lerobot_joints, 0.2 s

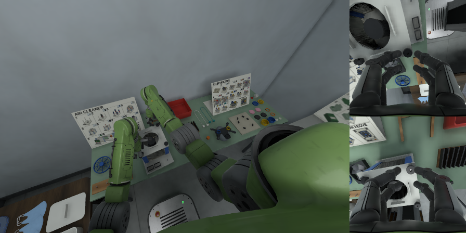R joints -13 20 52 26 138 122 -113, 603 -75 213, 0 0 -100, -9 -100 0, 27, tips 19 -21 147, 18 22 147, -18 21 146, -18 -21 147. L joints -20 -21 64 70 119 148 127, 435 69 210, 0 1 -100, -98 22 0, 26, tips 19 21 147, 18 -21 147, -18 -21 146, -18 21 146. Torso joints 848. Base. Head -21 52. Camera 104 -27 888, 58 -22 -79, -35 -94 0
{"right_j1.pos": -13.2, "right_j2.pos": 20.1, "right_j3.pos": 51.7, "right_j4.pos": 26.5, "right_j5.pos": 138.2, "right_j6.pos": 121.8, "right_j7.pos": -113.4, "right_grip.pos": 21, "right_thumb_x.pos": 18.7, "right_thumb_y.pos": -21.2, "right_thumb_z.pos": 146.6, "right_index_x.pos": 18.4, "right_index_y.pos": 21.5, "right_index_z.pos": 146.7, "right_middle_x.pos": -18.4, "right_middle_y.pos": 20.8, "right_middle_z.pos": 146.5, "right_ring_x.pos": -18.4, "right_ring_y.pos": -21.0, "right_ring_z.pos": 146.6, "left_j1.pos": -20.4, "left_j2.pos": -21.1, "left_j3.pos": 63.9, "left_j4.pos": 69.9, "left_j5.pos": 119.1, "left_j6.pos": 148.2, "left_j7.pos": 127.3, "left_grip.pos": 20, "left_thumb_x.pos": 18.6, "left_thumb_y.pos": 20.6, "left_thumb_z.pos": 146.8, "left_index_x.pos": 18.4, "left_index_y.pos": -21.0, "left_index_z.pos": 146.5, "left_middle_x.pos": -18.4, "left_middle_y.pos": -20.7, "left_middle_z.pos": 146.5, "left_ring_x.pos": -18.4, "left_ring_y.pos": 20.5, "left_ring_z.pos": 146.3, "t1.pos": 847.5, "forward.pos": 0.0, "left.pos": 0.0, "turn_left.pos": 0.0, "pan.pos": -20.6, "tilt.pos": 51.6}

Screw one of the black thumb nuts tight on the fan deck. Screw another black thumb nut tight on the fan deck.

{"right_j1.pos": -12.2, "right_j2.pos": 19.2, "right_j3.pos": 52.4, "right_j4.pos": 24.8, "right_j5.pos": 139.9, "right_j6.pos": 118.3, "right_j7.pos": -129.9, "right_grip.pos": 21, "right_thumb_x.pos": 18.7, "right_thumb_y.pos": -20.6, "right_thumb_z.pos": 146.7, "right_index_x.pos": 18.4, "right_index_y.pos": 20.6, "right_index_z.pos": 146.6, "right_middle_x.pos": -18.4, "right_middle_y.pos": 20.4, "right_middle_z.pos": 146.3, "right_ring_x.pos": -18.4, "right_ring_y.pos": -20.3, "right_ring_z.pos": 146.6, "left_j1.pos": -21.1, "left_j2.pos": -20.2, "left_j3.pos": 60.6, "left_j4.pos": 71.7, "left_j5.pos": 121.5, "left_j6.pos": 145.9, "left_j7.pos": 129.5, "left_grip.pos": 21, "left_thumb_x.pos": 18.6, "left_thumb_y.pos": 20.7, "left_thumb_z.pos": 146.8, "left_index_x.pos": 18.4, "left_index_y.pos": -21.1, "left_index_z.pos": 146.5, "left_middle_x.pos": -18.4, "left_middle_y.pos": -20.8, "left_middle_z.pos": 146.4, "left_ring_x.pos": -18.4, "left_ring_y.pos": 20.6, "left_ring_z.pos": 146.3, "t1.pos": 847.5, "forward.pos": 0.0, "left.pos": 0.0, "turn_left.pos": 0.0, "pan.pos": -20.5, "tilt.pos": 51.6}
